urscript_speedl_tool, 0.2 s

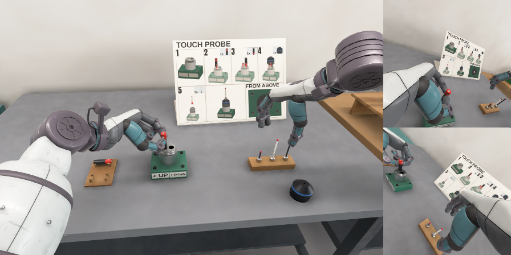R 239 368 509, 0 100 0, -50 0 87, 77, tips 22 9 153, 34 107 155, 9 107 154. L -65 388 483, 81 58 7, 9 -1 -100, 1, tips 24 -41 133, 27 -71 136, 9 -55 81. Camera 1343, 1 58 81, 100 -1 0

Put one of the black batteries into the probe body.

speedl(in_tool([0.000, 0.000, 0.000, 0.00, 0.00, 0.00]), a=5) # right
rq_move(89) # right
set_thumb([0.000, 0.000, 0.000]) # right
set_index([0.000, 0.000, 0.000]) # right
set_middle([0.000, 0.000, 0.000]) # right
speedl(in_tool([-0.019, 0.001, 0.014, 0.00, 0.00, 0.00]), a=5) # left
rq_move(255) # left
set_thumb([0.000, 0.000, 0.000]) # left
set_index([0.000, 0.000, 0.000]) # left
set_middle([0.000, 0.000, 0.000]) # left
